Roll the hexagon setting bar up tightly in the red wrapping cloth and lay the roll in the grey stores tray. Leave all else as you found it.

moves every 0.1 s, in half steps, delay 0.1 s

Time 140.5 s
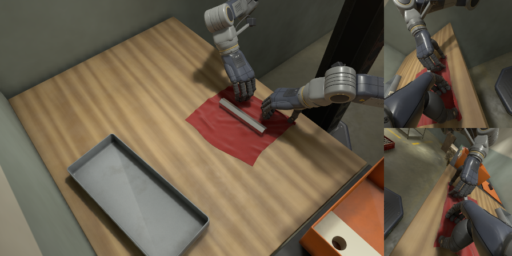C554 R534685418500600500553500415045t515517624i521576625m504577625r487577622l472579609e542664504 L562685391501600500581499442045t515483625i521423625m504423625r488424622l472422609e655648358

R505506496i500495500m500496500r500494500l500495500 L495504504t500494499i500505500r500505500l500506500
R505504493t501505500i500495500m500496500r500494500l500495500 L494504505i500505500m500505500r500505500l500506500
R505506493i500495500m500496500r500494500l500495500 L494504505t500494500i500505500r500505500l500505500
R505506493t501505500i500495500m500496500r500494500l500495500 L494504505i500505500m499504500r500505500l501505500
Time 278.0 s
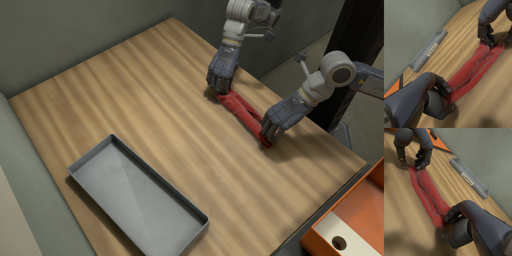C554 R522683419500600500455500411023t515528624i521566625m504565625r487566622l473568609e564674500 L555681375501600500594499533024t515472625i521431625m504434625r487434622l473432609e651656365

R502498506 L504496502i500502501
R499494508 L506492498i500504500
R495490509 L509488493i500504500
R493486511 L509486493
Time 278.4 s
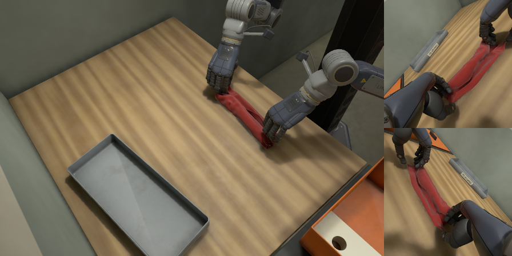C554 R522682420500600500455500411022t515528624i521566625m504565625r487566622l472568609e565674500 L556679374501600499594499533023t515472624i521433625m504434625r487434622l473432609e651656364

R493484511 L508484494
R495478507 L506478495
R498472504 L505474496
R500470503 L502470499e491484482
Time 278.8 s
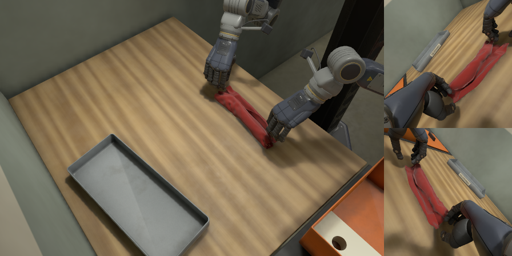C554 R520678422500600500455500411022t515528624i521566625m504565625r487566622l472568609e562673500 L557675372501600500594499533022t515472624i521435625m504434625r487434622l473432609e652655363

R500470503 L501470502e490482480
R500476503 L501476502
R500482503 L503482500
R501490502 L501490502
